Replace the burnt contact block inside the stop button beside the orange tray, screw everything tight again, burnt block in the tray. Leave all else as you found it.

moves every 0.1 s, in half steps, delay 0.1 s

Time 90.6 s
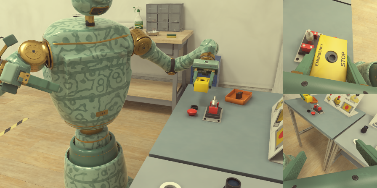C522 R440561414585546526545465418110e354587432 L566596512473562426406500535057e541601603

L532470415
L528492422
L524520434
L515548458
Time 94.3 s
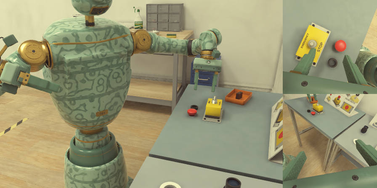C522 R440561414585546526545465418110e354587432 L564597500488593464401492513061e566570588

L480508521531488494500
L479516523532488492497
L479528523531486489500
L483538518524490493500
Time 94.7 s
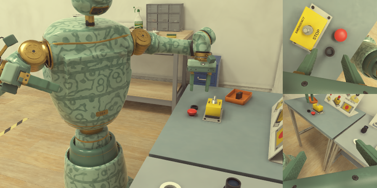C522 R440561414585546526545465418110e354587432 L560600505495599486400496502054e569570580

L489542512514494496500
L494534506505498498500
L498516504503500499500
hold
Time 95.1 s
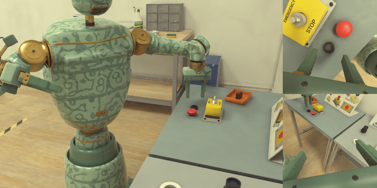C522 R440561414585546526545465418110e354587432 L557608508500600499400500496054e570572577

hold
L500518500500500500496
L501538503500500500493
L501546503
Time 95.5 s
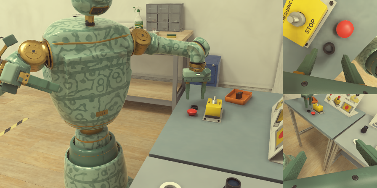C522 R440561414585546526545465418110e354587432 L557610508500600499400500496052e569573577

L501542503
L501534503
L501524503
L501512503
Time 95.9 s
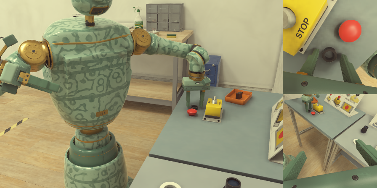C522 R440561414585546526545465418110e354587432 L558620508500600499400500496047e568576579

hold
hold
L499500502500500500472
hold
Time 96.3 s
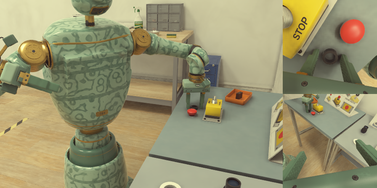C522 R440561414585546526545465418110e354587432 L558622508500600499400500496047e568576580

hold
L498498499
hold
hold
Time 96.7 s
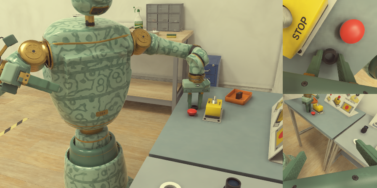C522 R440561414585546526545465418110e354587432 L558622508500600499400500496032e568576580

hold
L502480501500484500500
L503456499500468500500
L506438494500462500500
L511426488500462500500
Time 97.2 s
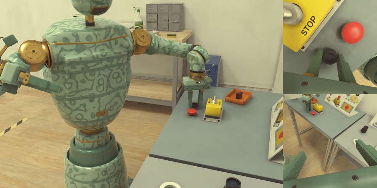C522 R440561414585546526545465418110e354587432 L558617508500600499401500484032e568575579

L527424476500464500500e516470466
L539428464500464500500e517458455
L551438452500464500500e517456448
L556454446500464500500e513460446
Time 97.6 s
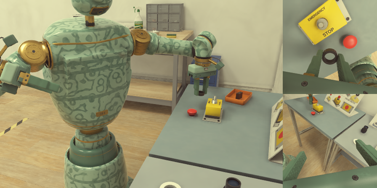C522 R440561414585546526545465418110e354587432 L564601503500600499410499456032e572569571

L549490456500464500500e507478458
L535522469499466497500e502496479
L517538484499478497500e499510493
L505536496e498514504
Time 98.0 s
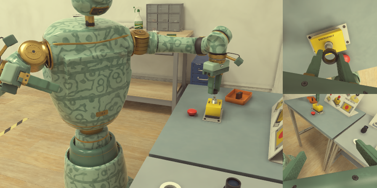C522 R440561414585546526545465418110e354587432 L574598493500600500425500433032e573564563

L499520502
L499506502
hold
hold
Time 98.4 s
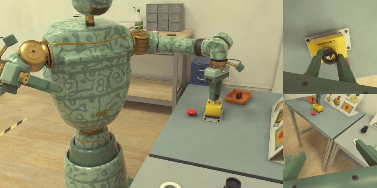C522 R440561414585546526545465418110e354587432 L575603493500600499428500431032e573565563

L501504503
L502510505
L502514505
L499514502
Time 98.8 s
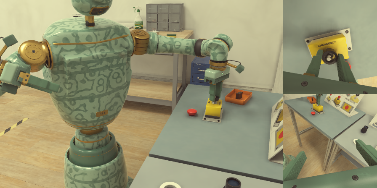C522 R440561414585546526545465418110e354587432 L575604493500600500427500431032e573566563

L497514501
L498518499499506502500
L500518500499542502500
L498504499498580499500
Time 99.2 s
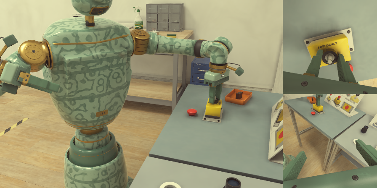C522 R440561414585546526545465418110e354587432 L575607494500600499423499436032e573567564

L499504497498594499500
L499504497500598500500
L498504499500600500500
L498504499500600500500
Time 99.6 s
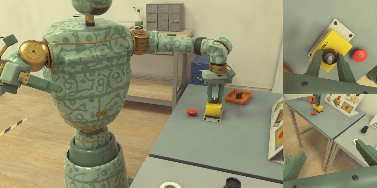C522 R440561414585546526545465418110e354587432 L575607494500600499400500501032e573564565

L498504499500600500500
L498504499500600500500
L498504499500600500500
L498504499500600500500
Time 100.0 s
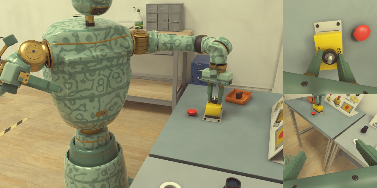C522 R440561414585546526545465418110e354587432 L575607494500600499428501569032e573561565

L498504499500598500500
L498504499500598500500
L498504499500600500500
L498504499500598500500
